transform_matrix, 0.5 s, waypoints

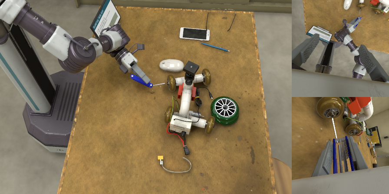R 557 -218 849, 73 -58 -37, 12 -42 90, 36. L 510 -71 1290, 0 0 -100, 0 -100 0, 104. Camera 629 -891 1896, -6 50 -86, 100 8 -2
right matrix: 0.674 0.117 0.729 0.557 0.698 -0.423 -0.577 -0.218 0.241 0.898 -0.367 0.849; gripper: 0.036
left matrix: 1.000 -0.001 -0.003 0.510 -0.001 -1.000 0.003 -0.071 -0.003 -0.003 -1.000 1.290; gripper: 0.104

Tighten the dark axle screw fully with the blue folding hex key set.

right matrix: 0.687 0.113 0.718 0.564 0.692 -0.404 -0.599 -0.218 0.222 0.908 -0.356 0.849; gripper: 0.000
left matrix: 1.000 0.000 -0.001 0.510 0.000 -1.000 0.001 -0.070 -0.001 -0.001 -1.000 1.290
